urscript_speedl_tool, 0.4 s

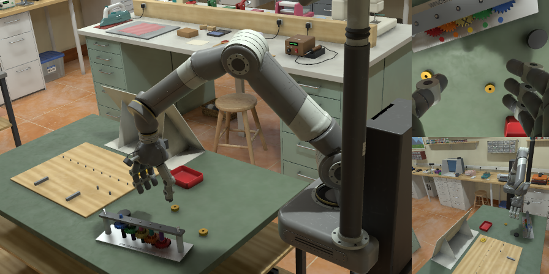R -232 901 1526, 0 100 0, -68 0 73, 84, tips 0 -61 176, 30 45 178, 0 46 178, -30 48 178. Base. Camera 1042, -4 43 90, 100 8 0

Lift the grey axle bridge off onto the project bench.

speedl(in_tool([0.141, -0.058, 0.000, 0.00, 0.01, 1.73]), a=5)
rq_move(157)
set_thumb([0.000, 0.032, 0.000])
set_index([0.000, -0.010, 0.000])
set_middle([0.000, -0.013, 0.000])
set_ring([0.000, -0.016, 0.000])
set_base([0.000, 0.000, 0.000])
